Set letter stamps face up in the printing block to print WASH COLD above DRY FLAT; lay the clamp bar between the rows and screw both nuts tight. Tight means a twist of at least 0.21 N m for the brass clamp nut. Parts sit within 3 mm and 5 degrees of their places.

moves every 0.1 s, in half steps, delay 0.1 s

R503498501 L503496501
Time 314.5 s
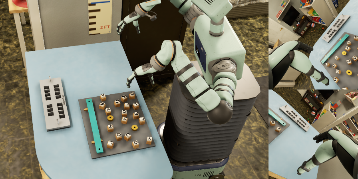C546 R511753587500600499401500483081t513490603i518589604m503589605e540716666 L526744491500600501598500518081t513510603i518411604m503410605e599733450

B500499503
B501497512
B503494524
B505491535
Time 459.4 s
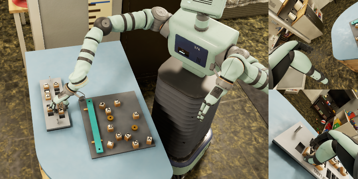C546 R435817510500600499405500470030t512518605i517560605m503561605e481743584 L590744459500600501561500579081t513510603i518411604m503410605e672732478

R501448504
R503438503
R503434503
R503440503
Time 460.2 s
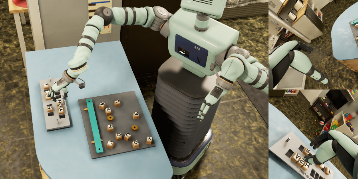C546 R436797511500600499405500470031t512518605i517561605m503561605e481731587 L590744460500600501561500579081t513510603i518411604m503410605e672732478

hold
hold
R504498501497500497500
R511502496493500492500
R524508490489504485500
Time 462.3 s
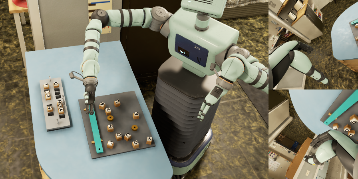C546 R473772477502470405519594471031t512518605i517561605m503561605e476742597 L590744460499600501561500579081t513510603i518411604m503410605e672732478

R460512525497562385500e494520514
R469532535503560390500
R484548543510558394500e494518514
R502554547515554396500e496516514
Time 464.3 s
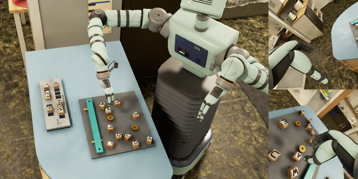C546 R493802516501600500535500406031t512518605i517561605m503561605e473751610 L590744460500600501561500579081t513510603i518411604m503410605e672732478

hold
R501504502
R501512502
R501518502
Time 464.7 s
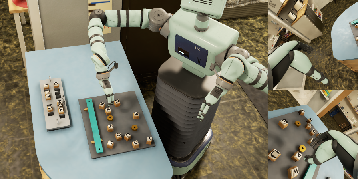C546 R493803516501600500535500406031t512518605i517561605m503561605e473751610 L590744460500600501561500579081t513510603i518411604m503410605e672732478

R499524503
R501532502
R503536501
R503534501
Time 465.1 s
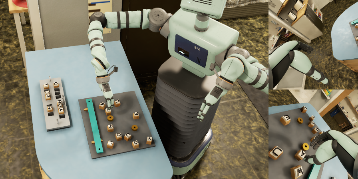C546 R493809516501600500535500406031t512518605i517561605m503561605e473754610 L590744460500600501561500579081t513510603i518411604m503410605e672732478

R501532504
R501526504
R501518502
hold
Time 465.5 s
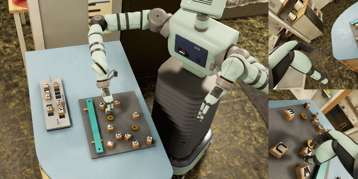C546 R493816517501600500535500406031t512518605i517561605m503561605e473759610 L590744460500600501561500579081t513510603i518411604m503410605e672732478

R501500502
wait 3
R503498501
R504502501
R503506501
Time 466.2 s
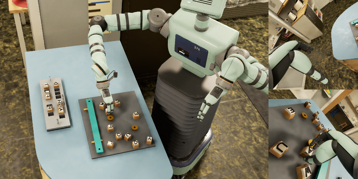C546 R493817516501600500535500406031t512518605i517561605m503561605e473759609 L590744460500600501561500579081t513510603i518411604m503410605e672732478

R501506502
R501504502
R501504502
hold
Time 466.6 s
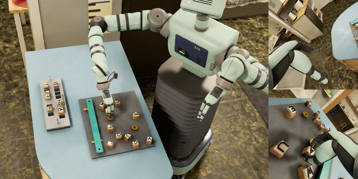C546 R493819516501600500535500406031t512518605i517561605m503561605e474760609 L590744460500600501561500579081t513510603i518411604m503410605e672732478

R503498501
hold
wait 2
Rt500506500i500496500m500495500
hold
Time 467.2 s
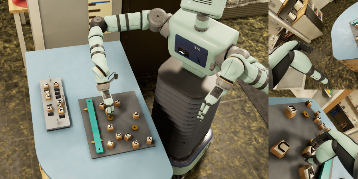C546 R493820516501600500535500406031t512518605i517561605m503561605e474761609 L590744460500600501561500579081t513510603i518411604m503410605e672732478

Ri500496500m500495500
Ri500496500
Rt501504499i500499500
Rt501512497i500494499m500496499
Rt502519494i500490497m500494498
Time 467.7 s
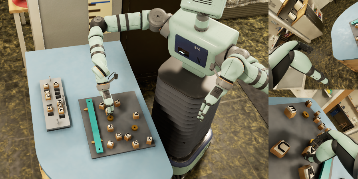C546 R493820516501600500535500406023t512521605i517557605m503557606e474761609 L590744460500600501561500579081t513510603i518411604m503410605e672732478

Rt502521493i500488496m500493497
Ri500487496m500491497
R501490502
R503474501
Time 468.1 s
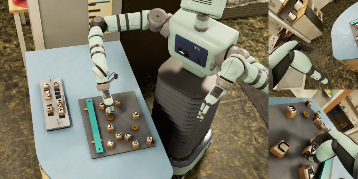C546 R493820516501600500535500406021t513523604i518557605m503557605e474761609 L590744460500600501561500579081t513510603i518411604m503410605e672732478

R503456501m501492497
R503442501
R489442506502508499500
R465458515503522501500
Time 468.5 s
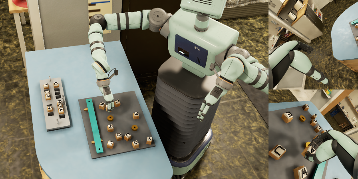C546 R494811516501600500535500406020t513523604i518557605m503556605e473756610 L590744460500600501561500579081t513510603i518411604m503410605e672732478

R448476521500532500500
R440488521500534500500
R438496522500534500500
R438500524500536500500
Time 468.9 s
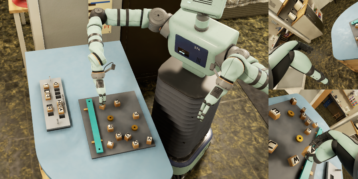C546 R483805520501600501514501401020t513523604i518557605m504556605e473751615 L590744460500600501561500579081t513510603i518411604m503410605e672732478

R440500523501536502500
R442498523499534503500
R442496523499534503500
R440496523500536500500
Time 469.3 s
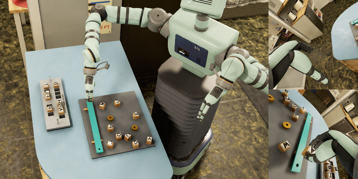C546 R471806524501600501490501400020t513523604i518557605m504556605e473749621 L590744460500600501561500579081t513510603i518411604m503410605e672732478

R440496523500536500500
R440496523501536502500
R440496523501536502500e501492502
R440494523501534502500
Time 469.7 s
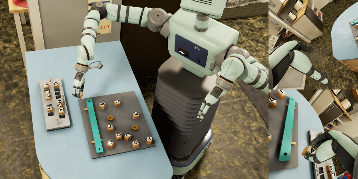C546 R455806529501600500460501408020t513523604i518557605m504556605e473748624 L590744460500600501561500579081t513510603i518411604m503410605e672732478

R442494523501534502500
R442496523500536500500
R442498523498536501500
R442498521499534503500
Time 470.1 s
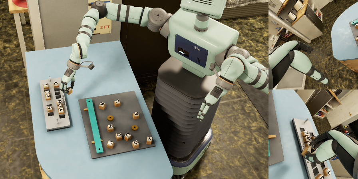C546 R441805534501600500437501422020t513523604i518557605m504556605e473747624 L590744460500600501561500579081t513510603i518411604m503410605e672732478

R440498521501534502500
R442496521501536502500
R442494521501536502500
R442494521501534502500
